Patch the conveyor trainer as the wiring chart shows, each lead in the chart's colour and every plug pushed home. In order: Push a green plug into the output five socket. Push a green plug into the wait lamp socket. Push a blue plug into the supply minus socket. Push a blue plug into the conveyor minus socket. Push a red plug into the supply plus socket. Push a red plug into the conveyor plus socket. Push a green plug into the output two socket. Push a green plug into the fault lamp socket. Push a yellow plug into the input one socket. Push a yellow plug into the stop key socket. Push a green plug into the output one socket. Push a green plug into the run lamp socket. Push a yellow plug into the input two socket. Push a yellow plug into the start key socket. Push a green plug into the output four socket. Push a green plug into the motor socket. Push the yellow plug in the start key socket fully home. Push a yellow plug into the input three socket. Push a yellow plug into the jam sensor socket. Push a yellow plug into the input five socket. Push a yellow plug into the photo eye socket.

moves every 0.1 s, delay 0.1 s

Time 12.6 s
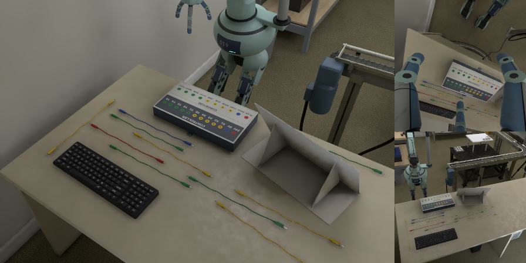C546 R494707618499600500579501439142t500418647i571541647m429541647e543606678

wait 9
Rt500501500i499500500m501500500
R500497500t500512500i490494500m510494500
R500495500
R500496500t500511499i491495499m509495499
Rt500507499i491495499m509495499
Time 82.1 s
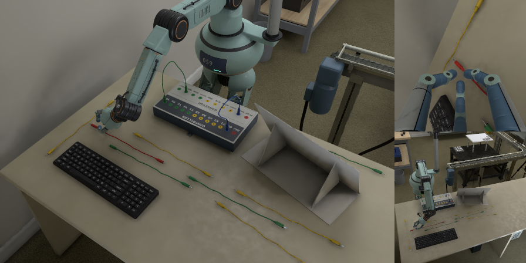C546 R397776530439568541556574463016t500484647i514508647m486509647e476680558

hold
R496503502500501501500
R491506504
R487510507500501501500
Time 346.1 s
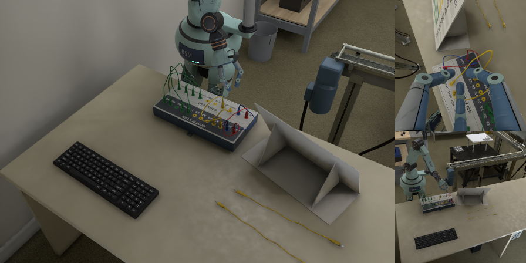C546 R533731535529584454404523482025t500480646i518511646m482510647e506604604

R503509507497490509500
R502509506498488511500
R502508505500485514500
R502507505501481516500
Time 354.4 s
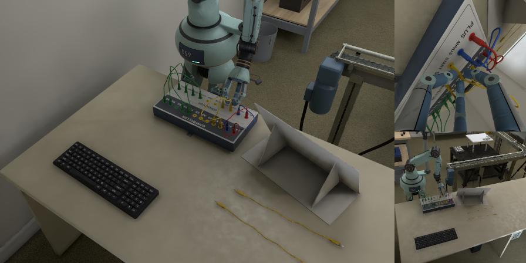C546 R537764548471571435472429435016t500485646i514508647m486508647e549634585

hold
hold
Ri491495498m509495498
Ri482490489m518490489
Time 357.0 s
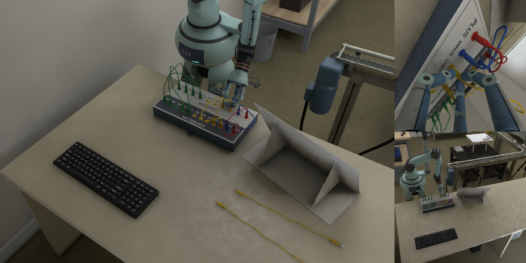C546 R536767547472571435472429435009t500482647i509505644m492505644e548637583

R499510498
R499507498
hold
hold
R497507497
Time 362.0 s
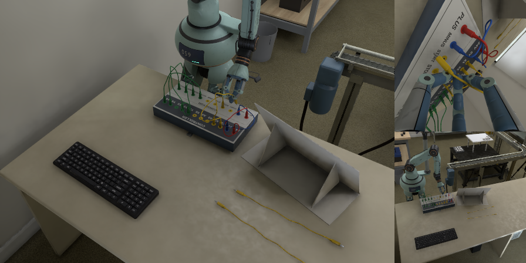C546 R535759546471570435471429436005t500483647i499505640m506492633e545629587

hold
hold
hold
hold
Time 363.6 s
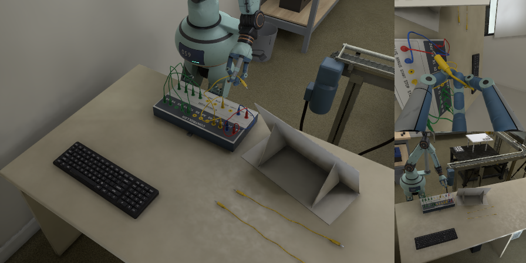C546 R534724534468564430416446489006t500484647i498504639m510491630e529607605

R493486479490520483500
R491488481491520484500
R488491482491520484500
R485493483491521484500
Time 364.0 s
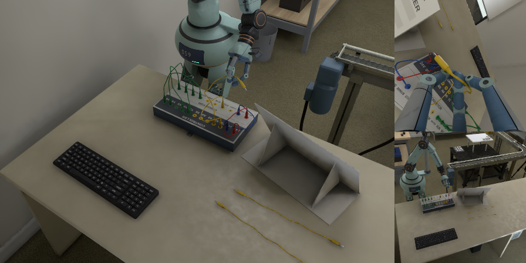C546 R529719526463563432407470522006t500484647i498504639m510491630e526606604

R482495484491522484500
R481497486492522485500
R480498488492521485500
R480499490492521485500
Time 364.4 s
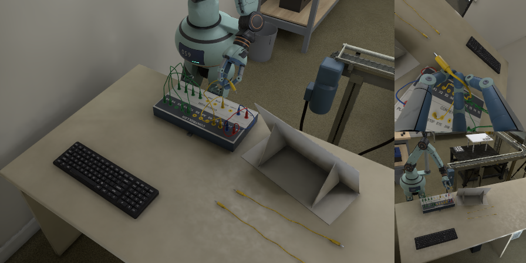C546 R522718520457564437414493550006t500484647i498504639m510491630e523607602

R479500490491522486500
R478501491491522487500
R478502492491523486500
R478503493492523486500
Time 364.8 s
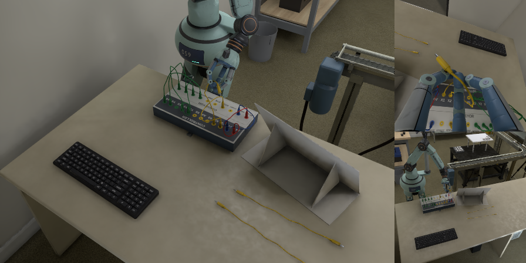C546 R511718516451567444440521577006t500484647i498504639m510491630e519608599

R477503493491523487500
R477503493491523487500
R477504493490523487500
R477505492490523488500
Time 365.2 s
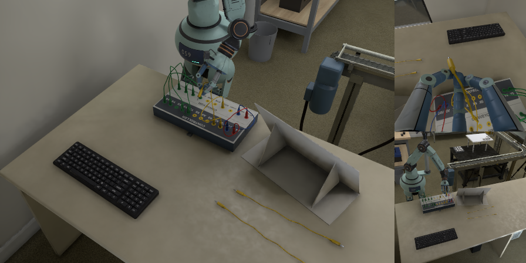C546 R501720513447570452476541588006t500484647i498504639m510491630e516610596

R477507492490522489500
R478508492490522489500
R478509492490523488500
R478512492491523489500
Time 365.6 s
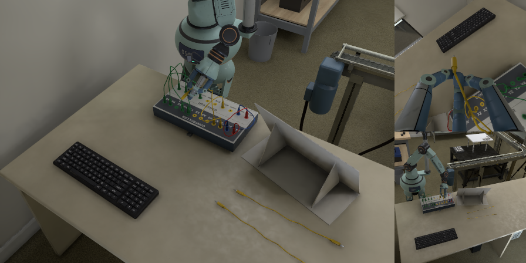C546 R491723510445573460514555582006t500484647i498504639m510491630e512614591

R478515492491524490500
R479518491490524490500
R481522490490523490500
R482527490490524490500
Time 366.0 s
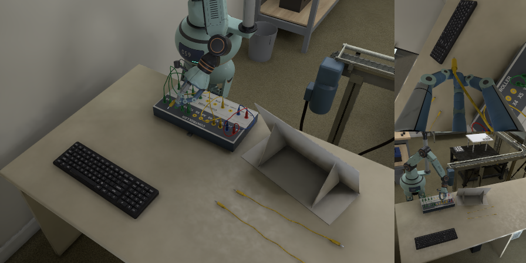C546 R483730506444577468546560565006t500484647i498504639m510491630e509618586

R484534489491524490500
R487537489492523491500
R490535490494518493500
R491529491496511496500
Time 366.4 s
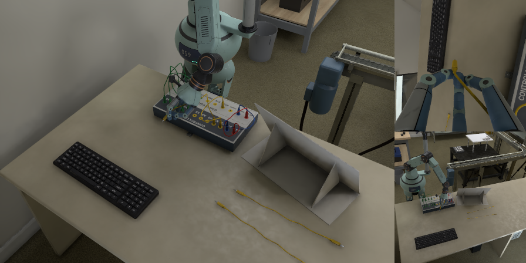C546 R476744502446581478573558537006t500484647i498504639m510491630e506629576

R494521494497505498500
R496514496
R498507498500500500500
hold
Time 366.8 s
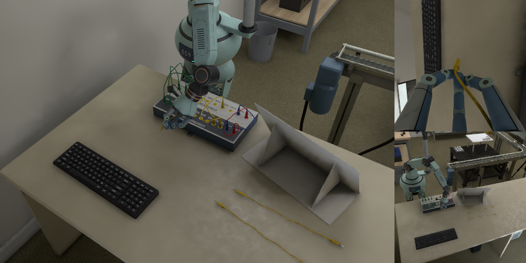C546 R474753499447582479577557529006t500484647i498504639m510491630e504637570

R500500500
hold
R500501500
R500507500
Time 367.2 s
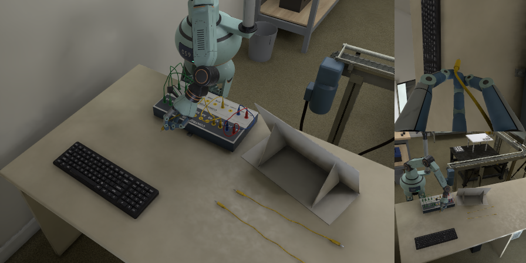C546 R474753499447582479577557530006t500484647i498504639m510491630e504638570

R500514500
R500521500
R500527500
R500529500
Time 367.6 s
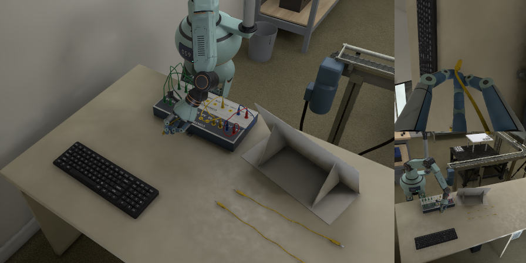C546 R474760499447582480577557530006t500484647i498504639m510491630e504642568

R500529501
R500530501
R501529500
R504528500
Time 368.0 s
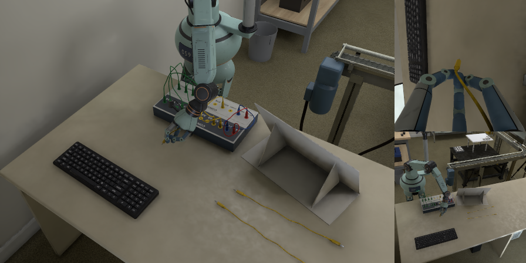C546 R474773499447582480577557530006t500484647i498504639m510491630e504651564

R508525499
R512517498
R514509498
R509504499
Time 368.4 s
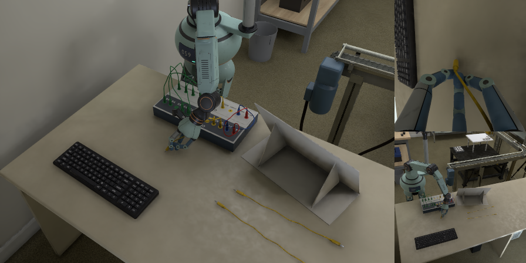C546 R478782499447582480577557530006t500484647i498504639m510491630e506660561

hold
hold
hold
hold
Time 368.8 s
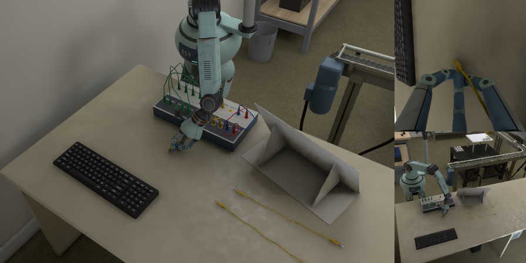C546 R479783499447582479577557530006t500484647i498504639m510491630e508661560

hold
Rt500503499i514505507m480515515
Rt500493500i523510508m469521517
Rt500493499m470520515
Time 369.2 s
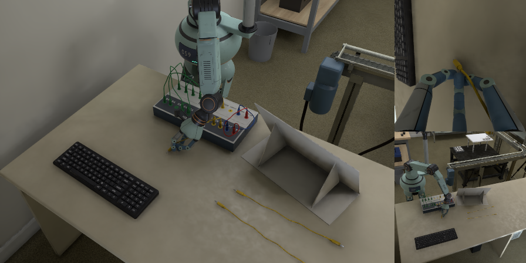C546 R479783499447582479577557530004t500484646i508509644m499499639e508661561

Ri513504502
Ri506501501
Rt500499500
Ri501499500
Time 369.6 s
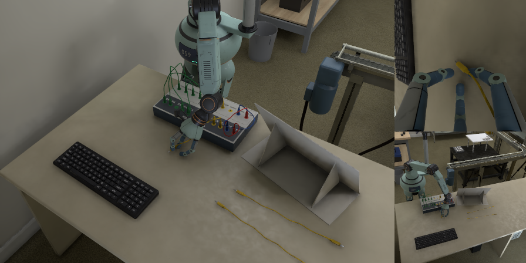C546 R479783499447582479577557530031t500478646i520513647m479512646e508661561

Rt500498501
hold
hold
hold
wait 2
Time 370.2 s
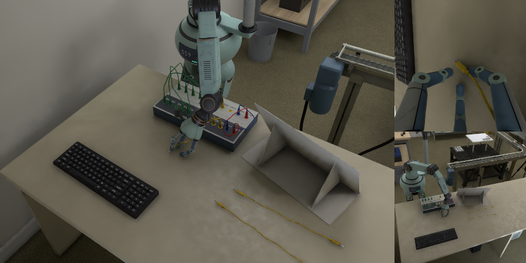C546 R479783499447582479577557530032t500476647i521512647m479512646e508661561

hold
R498501506
R497500511
R498493513
R501485512
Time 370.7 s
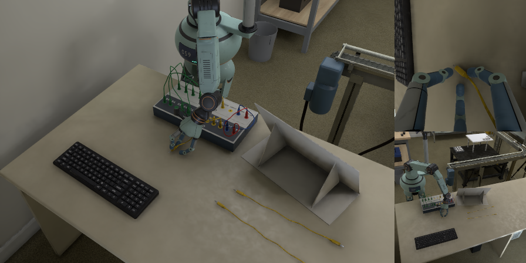C546 R478782502447582479577557530032t500476647i521512647m479512646e507658561

R505481506
R508480500
R508482497
R507486497
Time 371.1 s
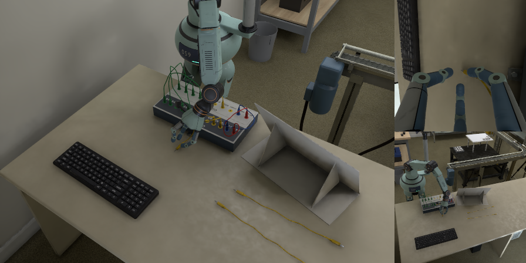C546 R481775503447582479577557530032t500476647i521512647m479512646e508652563

R504492498
hold
hold
hold
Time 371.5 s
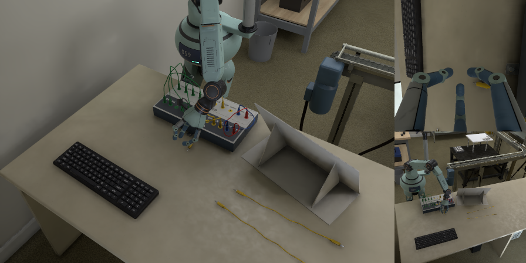C546 R482772503447582479577557530032t500476647i521512647m479512646e509650564

hold
hold
hold
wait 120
R506496504500494499500t500501500i499499500
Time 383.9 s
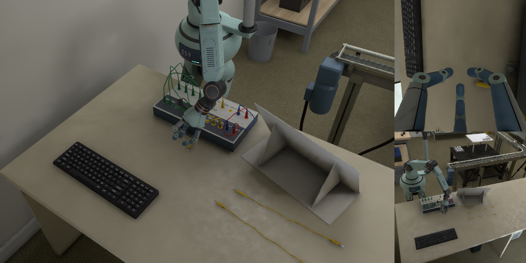C546 R482772503447582479577557530032t500476647i521512647m479512646e509650564

R511493508501487498500t500509497i489494495m510494496
R514493511501480498500t500504500i497498500m503498500
R515496512502475497500t500510496i488493494m513493494
R515501512503474496500t500498501i503502502m498502502
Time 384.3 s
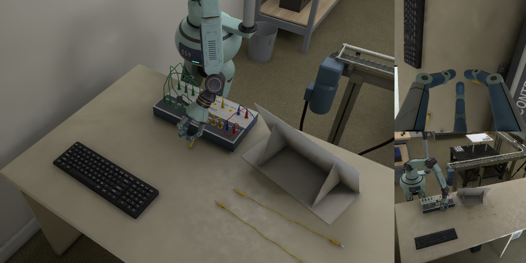C546 R487770506455584469569555547020t500481645i515509645m484509645e509644567

R514506511503476497500m497502502
R512508509502479497500
R510508507502484498500t500498501
R507507506502490499500
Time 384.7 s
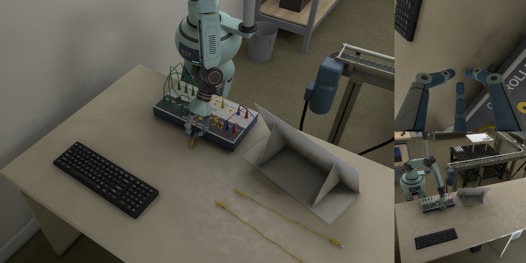C546 R494772511471587459549550571024t500480646i517510646m483510646e507639569

R505506504501493499500
R503503502
hold
hold
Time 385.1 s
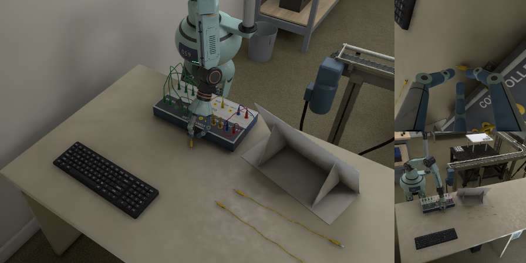C546 R496774512475587458545549575025t500479646i517510646m482510646e507639569

hold
hold
hold
R500494499500503500500
R500487499500506500500
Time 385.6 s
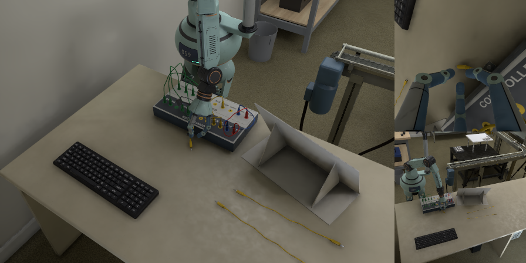C546 R496774512475587458545549575025t500479646i517510646m482510646e507639569

R501486498499512501500
R501489499499518501500
R501491499500522501500
R501491498500524501500
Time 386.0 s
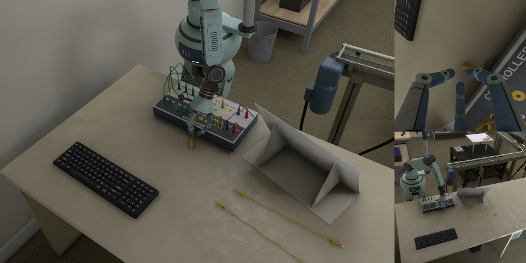C546 R496768511466587464560550563025t500479646i518510646m482510647e511637571

R502491497499526502500
R502491497499527502500
R502492496500528501500
R501494495500528501500
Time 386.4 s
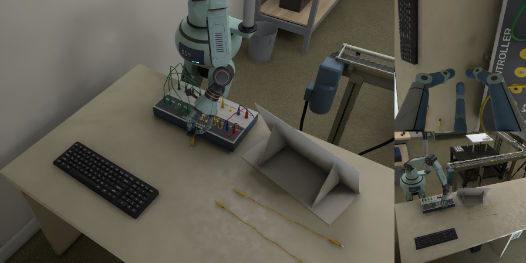C546 R496764510453586479578552535025t500479646i518510646m482510647e515640570

R502496493500528502500
R502497492500527502500
R501500491500527502500
R501502491500528502500
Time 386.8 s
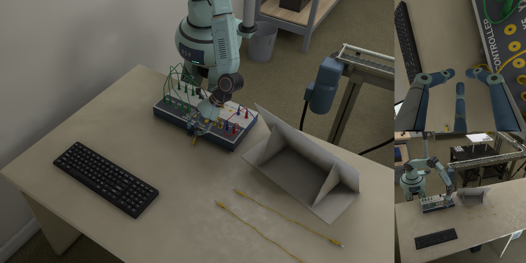C546 R496762508447585500585553499025t500479646i518510646m482510647e517649565

R501504491501528501500
R500505491501527501500
R499507493501527502500
R500509494501527502500
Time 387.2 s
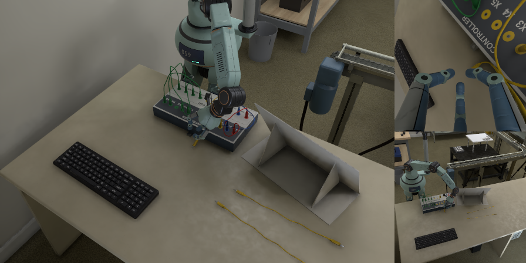C546 R497764505449584521578555469025t500479646i518510646m482510647e517661561

R500511495500526502500
R499512496500526501500
R498513498501519501500
R499515499501512501500
